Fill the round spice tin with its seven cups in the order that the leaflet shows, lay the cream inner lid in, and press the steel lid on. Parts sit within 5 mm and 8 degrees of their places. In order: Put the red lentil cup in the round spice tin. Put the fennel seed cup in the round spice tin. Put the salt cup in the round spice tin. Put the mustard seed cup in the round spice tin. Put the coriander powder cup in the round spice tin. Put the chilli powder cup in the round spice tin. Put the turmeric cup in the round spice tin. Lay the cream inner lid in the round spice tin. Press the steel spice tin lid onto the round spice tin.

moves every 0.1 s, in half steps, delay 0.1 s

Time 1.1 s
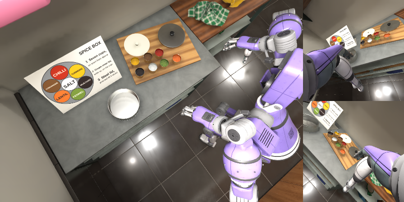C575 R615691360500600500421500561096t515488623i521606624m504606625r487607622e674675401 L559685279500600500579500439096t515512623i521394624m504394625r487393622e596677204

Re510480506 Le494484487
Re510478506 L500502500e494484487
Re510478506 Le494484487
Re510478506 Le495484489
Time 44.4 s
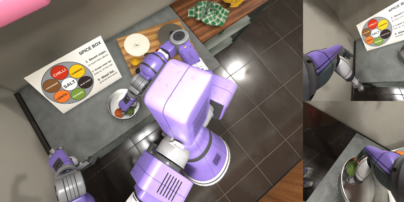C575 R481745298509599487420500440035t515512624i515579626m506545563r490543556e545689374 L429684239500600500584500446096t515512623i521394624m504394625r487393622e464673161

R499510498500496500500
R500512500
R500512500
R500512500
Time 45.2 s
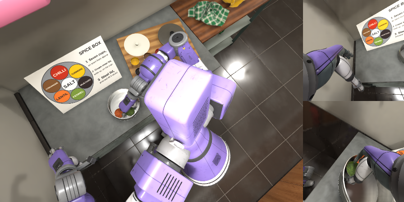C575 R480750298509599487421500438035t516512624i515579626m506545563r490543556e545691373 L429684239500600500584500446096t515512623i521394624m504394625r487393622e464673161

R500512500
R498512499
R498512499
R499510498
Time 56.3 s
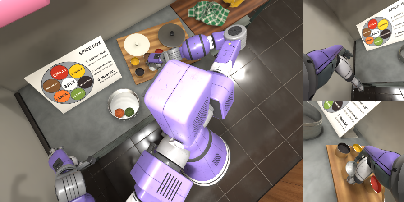C575 R515750371500600500407500538034t515513624i514579626m506544564r490541557e606671369 L429684239500600500584500446096t515512623i521394624m504394625r487393622e464673161

R500454500
R498448501
R494442493500498500500e514496490 Le501500502
R487440483500496500500
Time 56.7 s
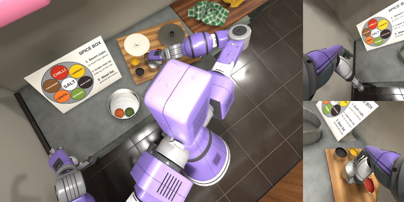C575 R515740371500600500407500538034t515513624i514579626m506544563r490542556e609668367 L429684239500600500584500446096t515512623i521394624m504394625r487393622e464673161

R475452468500494500500
R465474454500492500500
R456490446498490501500
R453496442498488501500
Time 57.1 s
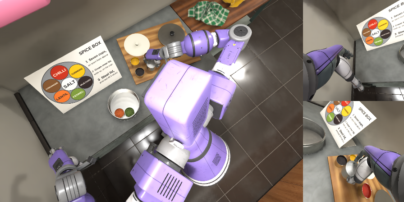C575 R509732363500600500406500533034t515513624i514579626m506544563r490542556e604670371 L429684239500600500584500446096t515512623i521394624m504394625r487393622e464673161

R455498442500488500500
R457498441500488500500e436516526
R457498441500488500500e434514524
R455498442500490500500
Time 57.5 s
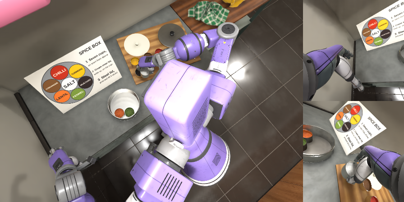C575 R501731353500600500403500526034t515513624i514579626m506544563r490542556e594673375 L429684239500600500584500446096t515512623i521394624m504394625r487393622e464673161

R455500440500490500500
R457498441501488502500t499511499i502489499m500501500r500501500
R457498441501488502500
R459498441500488500500
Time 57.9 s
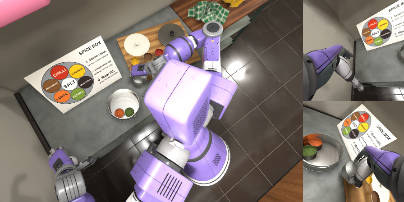C575 R492731340499600500402499518034t515513624i515579626m506544563r490542556e579678379 L429684239500600500584500446096t515512623i521394624m504394625r487393622e464673161

R457498439500488500500
R455498442500490500500e417512498
R456498444498490501500e419508493
R456498444498488501500e420508487
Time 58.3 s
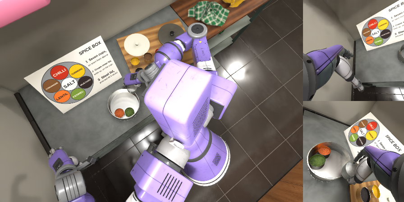C575 R481731326500600500400500509034t513513624i516579626m506545563r490543556e557682378 L429684239500600500584500446096t515512623i521394624m504394625r487393622e464673161

R458500443500488500500t502511499
R458504443501488502500
R467524455501490502500
R483550476500492500500
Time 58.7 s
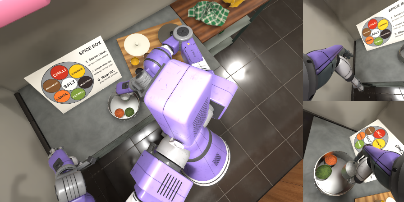C575 R473731316499600500400499501034t514513624i516579626m506545563r490543556e545684376 L429684239500600500584500446096t515512623i521394624m504394625r487393622e464673161

R494562491
R499562498
R500552500
R502546501
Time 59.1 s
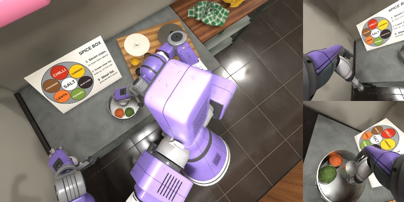C575 R471742313500600500400500498034t514513624i516579626m506545563r490543556e542691373 L429684239500600500584500446096t515512623i521394624m504394625r487393622e464673161

R501538502
R500530500
R499522498
R500514500
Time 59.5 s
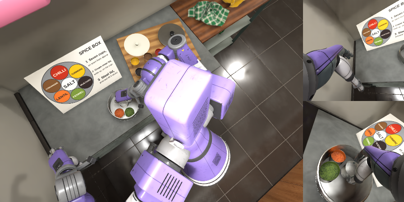C575 R471751313499600500400499498034t514513624i516579626m506545563r490543556e544695372 L429684239500600500584500446096t515512623i521394624m504394625r487393622e464673161

R501506502
hold
hold
hold
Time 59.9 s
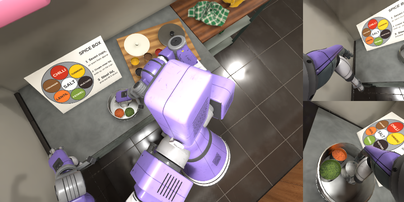C575 R471753313499600500400499498034t514513624i516579626m506545563r490543556e544696372 L429684239500600500584500446096t515512623i521394624m504394625r487393622e464673161

R499500496t502511499i500489498
R500502494
R500506492
R501506489
R500504492
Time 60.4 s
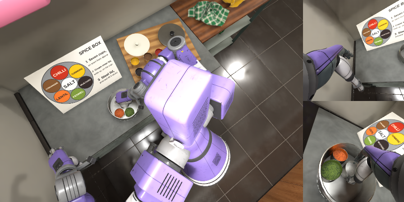C575 R471754312499600500400499498034t515513624i515579625m506545563r490543556e544697371 L429684239500600500584500446096t515512623i521394624m504394625r487393622e464673161

R500504492
R500504494
R501504496
hold
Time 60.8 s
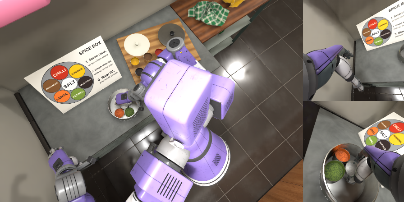C575 R471755310499600500400499498034t515513624i515579625m506545563r490543556e543698370 L429684239500600500584500446096t515512623i521394624m504394625r487393622e464673161

R500502500
R500502500
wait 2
R500502500t500508499i501493499
Rt500502500i500498500
Rt500499500i500501500
Rt500498500i500501500
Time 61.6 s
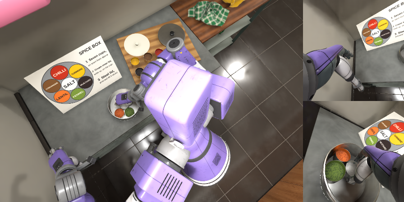C575 R471755310499600500400499498036t515512624i515581625m506545563r490543556e542699370 L429684239500600500584500446096t515512623i521394624m504394625r487393622e464673161

Rt500498500i500502500
Rt500497500i500502500
Rt500496500i500504500
Rt500497500m500499503r500499503
Rm500500506r500498506
Rm500500506r500497507
Rm500500506r500499506
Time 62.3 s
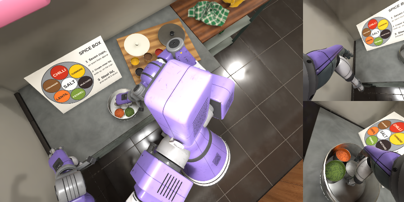C575 R471755310499600500400499498042t515508624i515585625m506544566r490542559e543699370 L429684239500600500584500446096t515512623i521394624m504394625r487393622e464673161

Rt500501500m500499505r500499504
Rm500499505
Rr500500502
hold
